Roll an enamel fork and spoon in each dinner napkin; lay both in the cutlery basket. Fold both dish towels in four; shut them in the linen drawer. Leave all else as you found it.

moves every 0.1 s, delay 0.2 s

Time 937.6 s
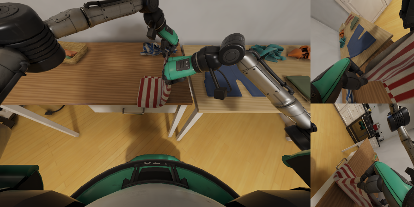C558 R517581326489591540401491494000t515538626i516552626m507545563r490543556l478542551e611571270 L517580374489597523401490495000t517462626i517446626m506455563r490457556l478458551e440529304 E500552

hold
hold
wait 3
R495507499500502496500 L495507501501501495500
R489515500501504491500 L491515501501502491500
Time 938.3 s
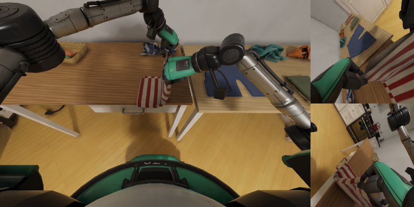C558 R517581327489591540401491494000t515538626i516552626m507545563r490543556l478542551e610571270 L517580374490597523401490496000t517462626i517446626m506455563r490457556l478458551e439529304 E500552

R484519500501505489500 L486520501500502488500
R483518499500505489500 L485519501500503488500
R484516499500504490500 L485517501500503490500
R484513499500503492500 L485514500500502492500
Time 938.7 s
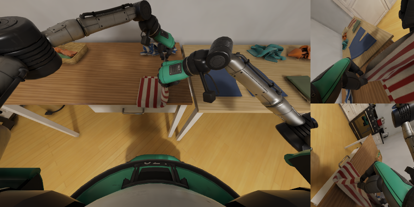C558 R514586327499591541400500498000t515538626i516552626m507545563r490543556l478542551e606572274 L514585374500597524400500498000t517462626i517446626m506455563r490457556l478458551e433535303 E500552

R482511498500503493500 L484512500500502492500
R481509498500503493500 L482510500500502492500
R480509499501503493500 L481510501500502493500e486512493
R481509500501503493500 L481510501500502493500e487511493
